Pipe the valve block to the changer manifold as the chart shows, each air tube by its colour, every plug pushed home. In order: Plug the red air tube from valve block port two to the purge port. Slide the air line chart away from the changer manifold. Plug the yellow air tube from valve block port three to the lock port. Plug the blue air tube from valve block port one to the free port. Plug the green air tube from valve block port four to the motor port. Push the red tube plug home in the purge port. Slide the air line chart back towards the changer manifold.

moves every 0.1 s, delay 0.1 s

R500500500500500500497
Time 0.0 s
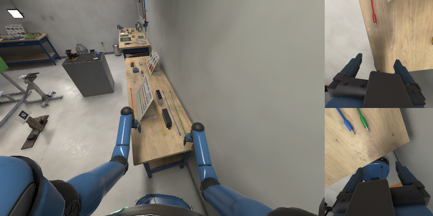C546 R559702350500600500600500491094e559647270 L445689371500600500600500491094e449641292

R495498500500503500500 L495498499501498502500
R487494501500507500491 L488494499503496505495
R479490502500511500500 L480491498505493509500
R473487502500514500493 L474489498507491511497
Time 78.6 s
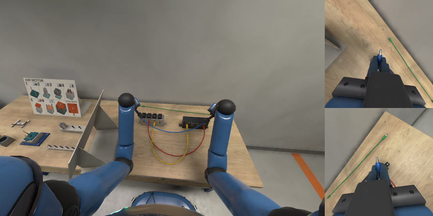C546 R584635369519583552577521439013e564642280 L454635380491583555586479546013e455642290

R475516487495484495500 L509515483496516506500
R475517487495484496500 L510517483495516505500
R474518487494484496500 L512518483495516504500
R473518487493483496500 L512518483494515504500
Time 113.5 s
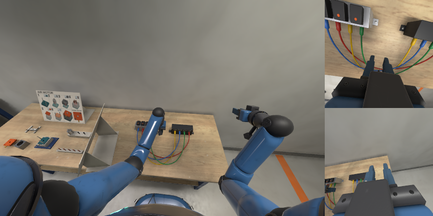C546 R606607355508557582600500491027e582643272 L497683364500600500600500492027e470640290

B480458501
B480456501
B479454501
B478453501
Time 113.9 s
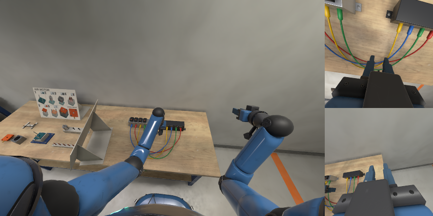C546 R605607355508557582600500491027e582643272 L497683364500600500600500492027e470640290

B478453501
B478453501
B478453501
B478453501
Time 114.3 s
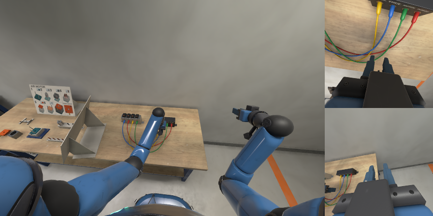C546 R605607355507557582600500491027e582643272 L497683364500600500600500492027e470640290

B478454501
B479455501
B480457501
B481459501
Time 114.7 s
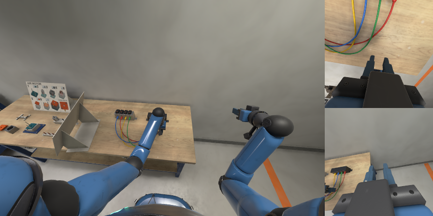C546 R605607355507557582600500491027e581643272 L497683364500600500600500492027e470640290

B482462501
B483464501
B485467501
B486471501
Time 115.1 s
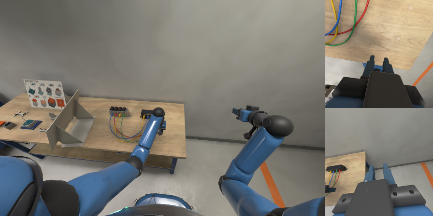C546 R605607355507557582600500491027e581643272 L497683364500600500600500492027e469640290

B488474500
B490478500
B492482501
B493486501
